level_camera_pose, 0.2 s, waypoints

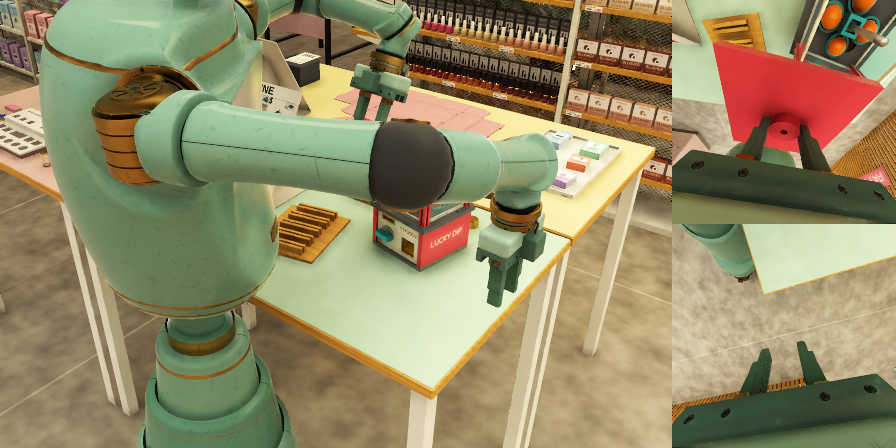R 247 609 811, 0 100 0, 65 0 76, 37. L 58 540 1250, -28 91 -29, 71 0 -70, 39. Base. Camera 831, 0 52 85, 100 0 0
R562652453500600500565500576037 L515635562472591471571500430039 B500500500

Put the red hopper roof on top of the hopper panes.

L515635563472591471571500430000 B524483500
